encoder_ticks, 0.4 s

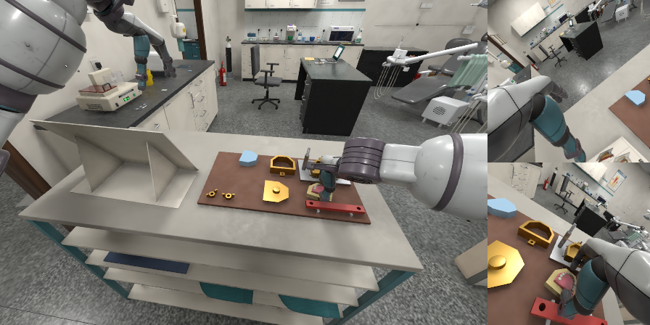R joints 123 46 -106 119 46 -69 84, 719 -104 44, 5 0 -100, 100 2 5, 33, tips 24 21 137, 24 94 139, 9 54 93. L joints 97 61 -30 100 66 -98 23, 736 460 348, 0 0 -100, -100 0 0, 119, tips 21 14 152, 30 -130 154, 6 -130 154. Torso joints 422. Camera 223 25 506, 75 22 -63, 29 -96 0
3443,2566,844,3400,2566,1264,3009,33,24,21,137,24,94,139,9,54,93,3147,2741,1709,3182,2803,930,2308,119,21,14,152,30,-130,154,6,-130,154,422

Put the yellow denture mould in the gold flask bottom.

3427,2565,841,3396,2548,1269,3015,33,24,21,137,24,94,139,9,55,93,3147,2740,1708,3180,2802,930,2308,119,21,14,152,30,-130,154,6,-130,154,422
